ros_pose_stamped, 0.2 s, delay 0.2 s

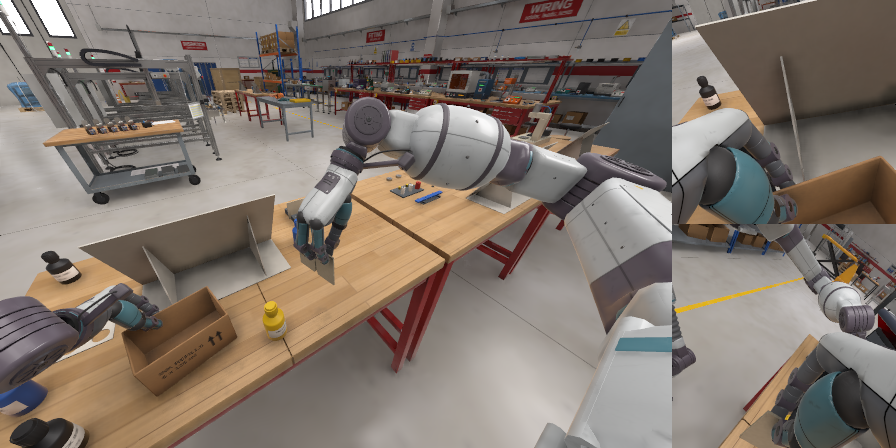R 505 -224 1106, 1 5 -100, -20 98 5, 0, tips 21 49 153, 30 66 154, 6 68 154. L 689 129 941, 11 -33 -94, -97 -23 -3, 0, tips 22 -49 153, 31 -67 154, 6 -68 154. Base. Head -34 34. Camera 209 -50 1411, 68 -46 -57, -56 -83 0
right_pose: {position: {x: 0.5047, y: -0.2239, z: 1.1061}, orientation: {x: -0.102, y: 0.994, z: 0.024, w: 0.010}}
right_gripper: {position: 0.0000}
right_thumb: {thumb_x: 0.0213, thumb_y: 0.0487, thumb_z: 0.1526}
right_index: {index_x: 0.0302, index_y: 0.0663, index_z: 0.1544}
right_middle: {middle_x: 0.0062, middle_y: 0.0678, middle_z: 0.1543}
left_pose: {position: {x: 0.6889, y: 0.1286, z: 0.9406}, orientation: {x: 0.769, y: -0.614, z: 0.145, w: 0.097}}
left_gripper: {position: 0.0000}
left_thumb: {thumb_x: 0.0219, thumb_y: -0.0487, thumb_z: 0.1526}
left_index: {index_x: 0.0306, index_y: -0.0668, index_z: 0.1539}
left_middle: {middle_x: 0.0061, middle_y: -0.0675, middle_z: 0.1537}
base: {forward: 0.0000, left: 0.0000, turn_left: 0.000}
head: {pan: -0.599, tilt: 0.602}

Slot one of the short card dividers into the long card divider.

right_pose: {position: {x: 0.5047, y: -0.2241, z: 1.1061}, orientation: {x: -0.102, y: 0.994, z: 0.025, w: 0.010}}
right_thumb: {thumb_x: 0.0233, thumb_y: 0.0617, thumb_z: 0.1485}
right_index: {index_x: 0.0291, index_y: 0.0556, index_z: 0.1500}
right_middle: {middle_x: 0.0064, middle_y: 0.0628, middle_z: 0.1522}
left_pose: {position: {x: 0.6910, y: 0.1293, z: 0.9378}, orientation: {x: 0.770, y: -0.615, z: 0.137, w: 0.106}}
left_thumb: {thumb_x: 0.0268, thumb_y: -0.0747, thumb_z: 0.1416}
left_index: {index_x: 0.0289, index_y: -0.0489, index_z: 0.1460}
left_middle: {middle_x: 0.0066, middle_y: -0.0571, middle_z: 0.1482}
base: {forward: 0.0001, left: 0.0000, turn_left: 0.000}
